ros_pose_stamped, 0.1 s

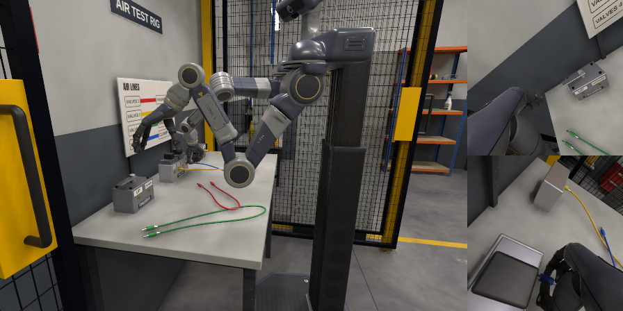R 550 -298 43, 14 19 -97, -25 -94 -22, 0, tips 17 36 106, 19 56 107, 7 45 63, -10 43 56, -22 42 51. L 498 237 263, 0 0 -100, -100 0 0, 96, tips 15 12 123, 21 -106 124, 4 -106 125, -13 -107 122, -28 -104 102. Base. Camera 210 941 430, 9 -96 -26, -100 -9 0
right_pose: {position: {x: 0.5501, y: -0.2976, z: 0.0428}, orientation: {x: -0.984, y: 0.133, z: -0.057, w: 0.105}}
right_gripper: {position: 0.0000}
right_thumb: {thumb_x: 0.0167, thumb_y: 0.0357, thumb_z: 0.1056}
right_index: {index_x: 0.0187, index_y: 0.0562, index_z: 0.1071}
right_middle: {middle_x: 0.0065, middle_y: 0.0446, middle_z: 0.0630}
right_ring: {ring_x: -0.0100, ring_y: 0.0432, ring_z: 0.0557}
right_little: {little_x: -0.0219, little_y: 0.0420, little_z: 0.0506}
left_pose: {position: {x: 0.4978, y: 0.2370, z: 0.2626}, orientation: {x: 0.707, y: -0.707, z: 0.000, w: 0.001}}
left_gripper: {position: 0.0960}
left_thumb: {thumb_x: 0.0150, thumb_y: 0.0120, thumb_z: 0.1231}
left_index: {index_x: 0.0211, index_y: -0.1057, index_z: 0.1242}
left_middle: {middle_x: 0.0040, middle_y: -0.1062, middle_z: 0.1253}
left_ring: {ring_x: -0.0126, ring_y: -0.1069, ring_z: 0.1215}
left_little: {little_x: -0.0282, little_y: -0.1044, little_z: 0.1022}
base: {forward: 0.0000, left: 0.0000, turn_left: 0.000}

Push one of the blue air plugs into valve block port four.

right_pose: {position: {x: 0.5459, y: -0.2967, z: 0.0405}, orientation: {x: -0.983, y: 0.120, z: -0.094, w: 0.105}}
right_thumb: {thumb_x: 0.0217, thumb_y: 0.0572, thumb_z: 0.0919}
right_index: {index_x: 0.0238, index_y: 0.0349, index_z: 0.0917}
right_middle: {middle_x: 0.0065, middle_y: 0.0447, middle_z: 0.0630}
right_ring: {ring_x: -0.0101, ring_y: 0.0434, ring_z: 0.0556}
right_little: {little_x: -0.0216, little_y: 0.0421, little_z: 0.0505}
left_pose: {position: {x: 0.4984, y: 0.2369, z: 0.2623}, orientation: {x: 0.707, y: -0.707, z: 0.000, w: 0.000}}
